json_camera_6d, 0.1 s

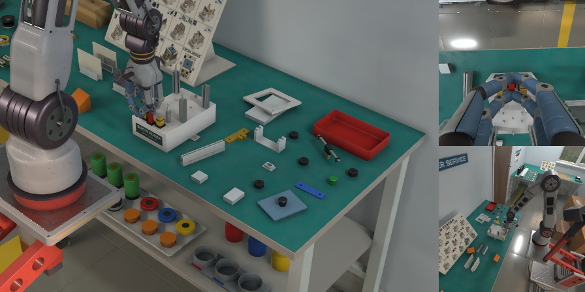R -191 -94 1780, -3 80 60, -75 -41 52, 0, tips 18 -3 146, 18 6 147, -18 5 145, -18 -4 146. Base. Camera 1100, 2 -80 -59
{"arm": {"position": [-0.191, -0.094, 1.780], "rotation": [-0.656, 0.435, -0.616, -0.754, -0.407, 0.516], "gripper": 0.000, "thumb": [0.018, -0.003, 0.146], "index": [0.018, 0.006, 0.147], "middle": [-0.018, 0.005, 0.145], "ring": [-0.018, -0.004, 0.146]}, "base": [0.000, 0.000, 0.000]}

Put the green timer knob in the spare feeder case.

{"arm": {"position": [-0.191, -0.097, 1.778], "rotation": [-0.656, 0.436, -0.616, -0.754, -0.407, 0.516], "gripper": 0.000, "thumb": [0.018, -0.004, 0.145], "index": [0.018, 0.002, 0.144], "middle": [-0.018, 0.002, 0.143], "ring": [-0.018, -0.002, 0.144]}, "base": [0.000, 0.000, 0.000]}
